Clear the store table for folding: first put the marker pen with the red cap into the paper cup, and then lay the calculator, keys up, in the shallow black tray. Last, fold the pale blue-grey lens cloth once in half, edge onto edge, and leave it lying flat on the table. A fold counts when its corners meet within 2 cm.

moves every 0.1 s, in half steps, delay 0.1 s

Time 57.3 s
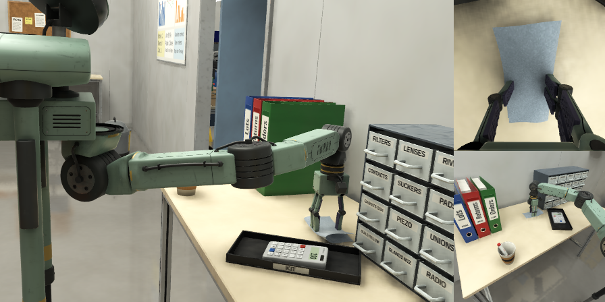C511 R578613563501600500401501485055e517558496

hold
R500506500499500502493
hold
hold
hold
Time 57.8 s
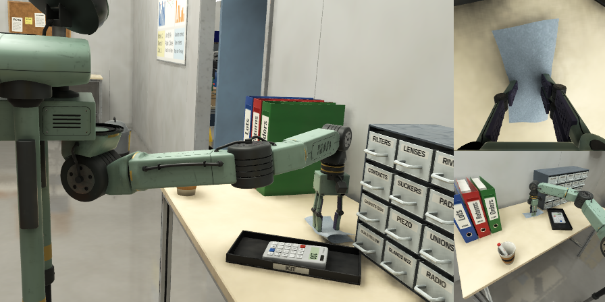C511 R578613563501600500401501485042e517558496

R500506500500500500492
hold
hold
R500506500
hold
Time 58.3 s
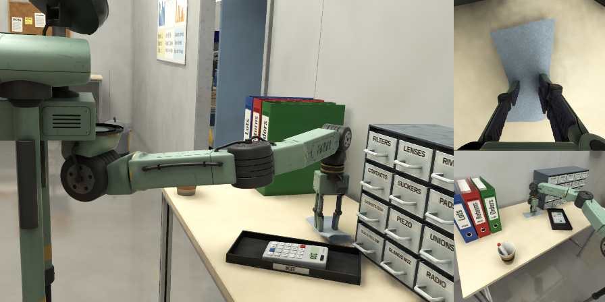C511 R578613563501600500401501485035e517558496

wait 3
R500498500499498502507
R500490500499498502518
R500478500500500500500
R500470500500500500526
R500470500
R499476502500500500523
